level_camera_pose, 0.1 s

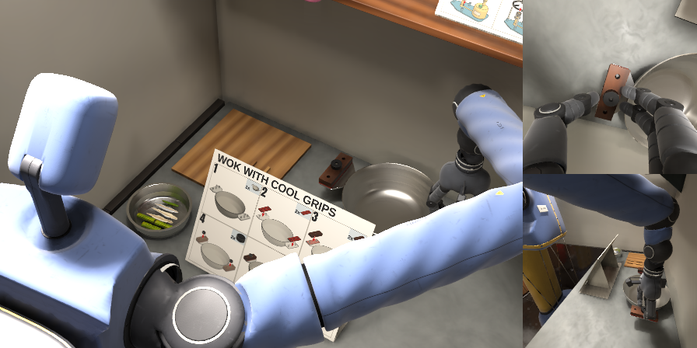R 439 1427 1192, 0 100 0, -93 0 36, 35, tips 0 -29 177, 15 29 179, -15 28 178. Base. Camera 1549, -1 73 68, 100 1 0
R610857548500600500407500536035t500500500i500500500m500500500 B500500500

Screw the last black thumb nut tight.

R610856548500600501400500502036t500499500m500501500
